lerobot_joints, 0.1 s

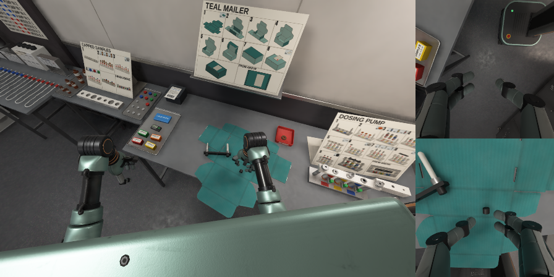R joints -2 -3 102 -3 -100 122, 404 -223 76, 0 0 -100, -54 -84 0, 31, tips 0 -25 145, 12 24 147, -12 24 147. L joints 0 16 114 18 -112 7, 402 300 159, 0 0 -100, -100 0 0, 37, tips 0 28 146, 12 -26 147, -12 -26 146. Torso joints 908. Base. Head -7 57. Camera 122 -8 807, 54 -7 -84, -13 -99 0
{"right_j1.pos": -2.3, "right_j2.pos": -2.9, "right_j3.pos": 102.0, "right_j4.pos": -2.9, "right_j5.pos": -99.9, "right_j6.pos": 121.8, "right_grip.pos": 25, "right_thumb_x.pos": 0.0, "right_thumb_y.pos": -24.5, "right_thumb_z.pos": 145.2, "right_index_x.pos": 11.5, "right_index_y.pos": 23.7, "right_index_z.pos": 146.5, "right_middle_x.pos": -11.5, "right_middle_y.pos": 24.2, "right_middle_z.pos": 146.6, "left_j1.pos": -0.4, "left_j2.pos": 16.5, "left_j3.pos": 113.9, "left_j4.pos": 17.8, "left_j5.pos": -112.1, "left_j6.pos": 7.2, "left_grip.pos": 29, "left_thumb_x.pos": 0.0, "left_thumb_y.pos": 27.9, "left_thumb_z.pos": 145.7, "left_index_x.pos": 11.5, "left_index_y.pos": -26.3, "left_index_z.pos": 146.6, "left_middle_x.pos": -11.5, "left_middle_y.pos": -26.1, "left_middle_z.pos": 146.5, "t1.pos": 908.5, "forward.pos": 0.0, "left.pos": 0.0, "turn_left.pos": 0.0, "pan.pos": -7.2, "tilt.pos": 57.1}

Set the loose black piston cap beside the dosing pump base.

{"right_j1.pos": -2.2, "right_j2.pos": -2.8, "right_j3.pos": 101.2, "right_j4.pos": -2.8, "right_j5.pos": -99.1, "right_j6.pos": 121.9, "right_grip.pos": 25, "right_thumb_x.pos": 0.0, "right_thumb_y.pos": -24.4, "right_thumb_z.pos": 145.2, "right_index_x.pos": 11.5, "right_index_y.pos": 23.4, "right_index_z.pos": 146.8, "right_middle_x.pos": -11.5, "right_middle_y.pos": 24.9, "right_middle_z.pos": 146.4, "left_j1.pos": -0.4, "left_j2.pos": 16.5, "left_j3.pos": 113.9, "left_j4.pos": 17.8, "left_j5.pos": -112.1, "left_j6.pos": 7.2, "left_grip.pos": 29, "left_thumb_x.pos": 0.0, "left_thumb_y.pos": 28.0, "left_thumb_z.pos": 145.7, "left_index_x.pos": 11.5, "left_index_y.pos": -26.5, "left_index_z.pos": 146.5, "left_middle_x.pos": -11.5, "left_middle_y.pos": -25.6, "left_middle_z.pos": 146.4, "t1.pos": 908.4, "forward.pos": 0.0, "left.pos": 0.0, "turn_left.pos": 0.0, "pan.pos": -7.2, "tilt.pos": 57.1}
